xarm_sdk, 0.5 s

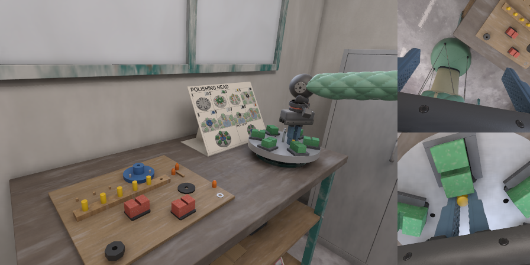R 309 -814 94, 0 0 -100, 81 59 0, 13. L 638 -24 532, 0 0 -100, 0 -100 0, 110. Camera 272 71 401, 42 -84 -33, -89 -46 4
right.set_servo_cartesian([309.4, -814.4, 93.5, 179.9, -0.1, 125.9])
right.set_gripper_position(97)
left.set_servo_cartesian([637.8, -24.1, 531.7, -179.9, 0.1, 0.0])
left.set_gripper_position(850)

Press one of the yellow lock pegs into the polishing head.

right.set_servo_cartesian([309.5, -814.5, 85.0, 179.8, -0.1, 125.9])
right.set_gripper_position(52)
left.set_servo_cartesian([637.6, -23.9, 531.7, -179.9, 0.1, 0.0])
